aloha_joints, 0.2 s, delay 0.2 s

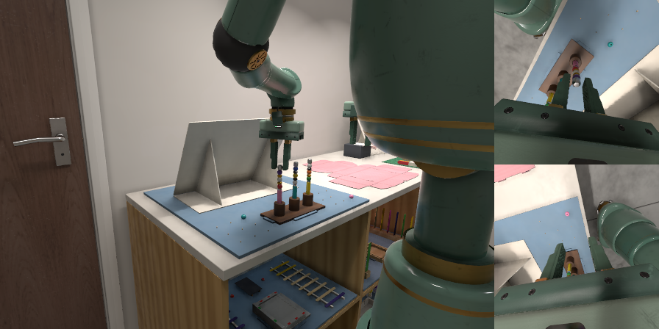R joints 9 17 -7 102 147 138 44, 378 -287 1010, 0 0 -100, -100 -8 0, 40. L joints 46 3 -73 66 74 -100 -152, 417 3 963, 0 1 -100, 88 48 1, 22. Torso joints 564. Base. Camera -174 499 1142, 81 -53 -23, -55 -84 0
[0.801, 0.055, -1.275, 1.145, 1.294, -1.738, -2.647, 0.20, 0.165, 0.304, -0.124, 1.786, 2.558, 2.415, 0.761, 0.36, 0.564, 0.000, 0.000, 0.000]

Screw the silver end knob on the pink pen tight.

[0.795, 0.055, -1.263, 1.148, 1.291, -1.748, -2.533, 0.25, 0.164, 0.304, -0.124, 1.787, 2.558, 2.415, 0.761, 0.36, 0.564, 0.000, 0.000, 0.000]
